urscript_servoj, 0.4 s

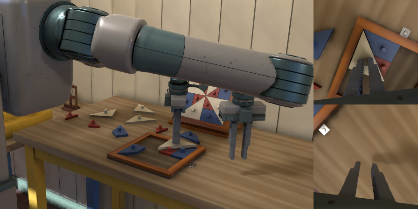R joints 71 67 -86 112 77 -80 0, 517 -411 891, 0 0 -100, 71 -71 0, 26. L joints 69 -5 -87 80 -112 92 32, 532 -166 868, 0 1 -100, -80 -61 -1, 12. Torso joints 765. Base. Camera -541 -922 1423, 75 59 -31, 63 -78 3
servoj([1.2307, 1.1704, -1.4961, 1.9482, 1.3506, -1.3941, 0.0083]) # right
rq_move(202) # right
servoj([1.2085, -0.0928, -1.5136, 1.4043, -1.9503, 1.6011, 0.5613]) # left
rq_move(232) # left
set_torso([0.765])
set_base([0.000, 0.000, 0.0000])

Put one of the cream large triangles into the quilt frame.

servoj([1.2317, 1.1685, -1.4954, 1.9495, 1.3511, -1.3962, 0.0113]) # right
servoj([1.2082, -0.0864, -1.5135, 1.4107, -1.9499, 1.6017, 0.5619]) # left
rq_move(255) # left
